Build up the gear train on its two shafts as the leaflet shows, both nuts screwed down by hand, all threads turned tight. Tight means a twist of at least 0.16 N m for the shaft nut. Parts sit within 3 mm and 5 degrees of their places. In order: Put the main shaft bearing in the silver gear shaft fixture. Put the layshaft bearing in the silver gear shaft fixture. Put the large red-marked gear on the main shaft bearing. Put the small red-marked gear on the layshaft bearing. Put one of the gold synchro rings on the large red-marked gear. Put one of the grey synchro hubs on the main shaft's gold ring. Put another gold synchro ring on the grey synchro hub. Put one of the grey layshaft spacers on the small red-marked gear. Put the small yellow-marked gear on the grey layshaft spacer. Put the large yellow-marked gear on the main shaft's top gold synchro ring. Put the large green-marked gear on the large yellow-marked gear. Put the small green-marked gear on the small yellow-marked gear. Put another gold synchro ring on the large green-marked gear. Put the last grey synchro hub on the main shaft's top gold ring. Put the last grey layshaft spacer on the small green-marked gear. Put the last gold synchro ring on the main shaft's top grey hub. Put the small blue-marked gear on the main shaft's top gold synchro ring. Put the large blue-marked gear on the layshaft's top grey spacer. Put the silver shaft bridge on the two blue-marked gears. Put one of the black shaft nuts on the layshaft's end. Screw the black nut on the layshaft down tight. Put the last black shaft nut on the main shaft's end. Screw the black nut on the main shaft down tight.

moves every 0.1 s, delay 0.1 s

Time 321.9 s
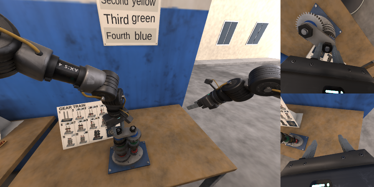C530 R575588363463576553582500557070e646542285 L471607331500600500421500438031e430503295 E489530

L500500500500515500500
L500500501500515500500
L500499501500515500500
L500499501500511500500
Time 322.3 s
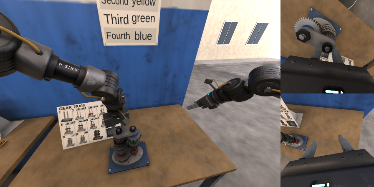C530 R575588363463576553582500557070e646542285 L471607331500600500411500455031e430502294 E489530

L500499501500508500500
L500499501500506500500
L500499501500506500500
L500499501500506500500
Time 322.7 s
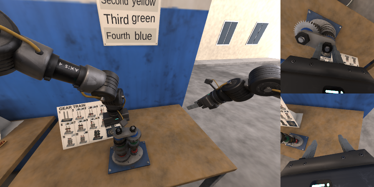C530 R575588363463576553582500557070e646542285 L471607331500600500406500465031e431502294 E489530

L500499501500505500500
L500500500500500500500
hold
hold
hold
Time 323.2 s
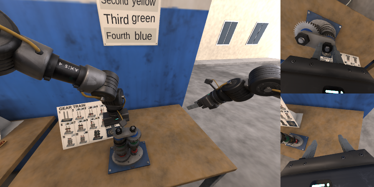C530 R575588363463576553582500557070e646542285 L471607331500600500406500467031e431502294 E489530

hold
L500500500500501500500
L500500500500502500500
L500500500500504500500
L500500500500505500500
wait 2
L500500501500504500515
L499498501500503500500
L496486499499500499500
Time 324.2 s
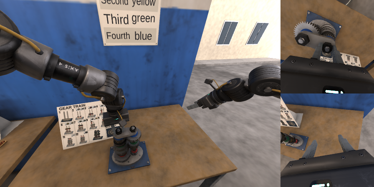C530 R575588363463576553582500557070e646542285 L471607331500600500405500468032e431502294 E489530

L491473495497494499500
L482470491496488498500
L474473487495484497500
L469478485495482497500
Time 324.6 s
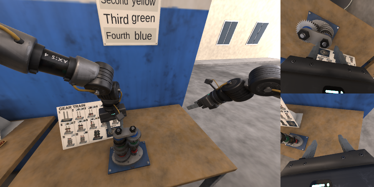C530 R575588363463576553582500557070e645542285 L467598329501600497409500460047e425497289 E489530

L469483485495482497524
L470488486495482496500
L471491486495482496500
L470493485495481496500e456507486
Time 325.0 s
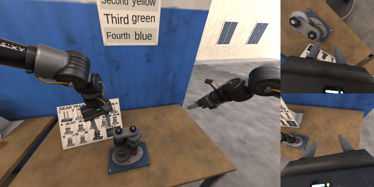C530 R575588363463576553582500557070e646542285 L454591323508599491422501437047e409495283 E489530

L469494485496482496500e454510484
L468495485496482495500
L467494484496482495500e454513477
L466493482496482495500e452516473
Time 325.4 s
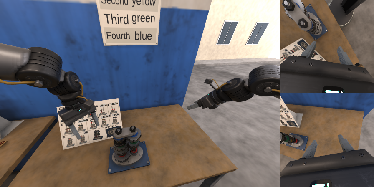C530 R575588363463576553582500557070e646542285 L441588317518598489442501419071e390498276 E489530

L466492481497483495500e455515469
L470490483498485496500
L475489486499489497500
L487494492499494498500e485507486
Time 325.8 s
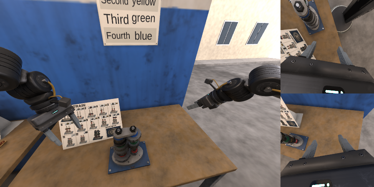C530 R575588363463576553582500557070e646542285 L428584310528596491464501407071e372504263 E489530

L496498498e494505497
hold
hold
hold
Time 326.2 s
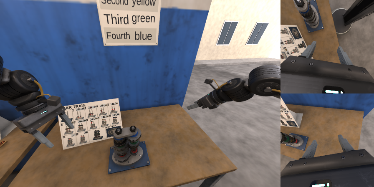C530 R575588363463576553582500557070e646542285 L424583308530595492469501405071e368506259 E489530

hold
hold
hold
hold
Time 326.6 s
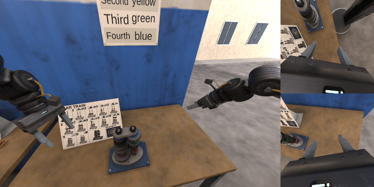C530 R575588363463576553582500557070e646542285 L424583308530595491469501405071e368506259 E489530

hold
hold
hold
hold
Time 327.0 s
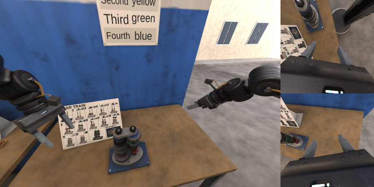C530 R575588363463576553582500557070e646542285 L424583308530595491469501405071e368506259 E489530

hold
hold
hold
hold
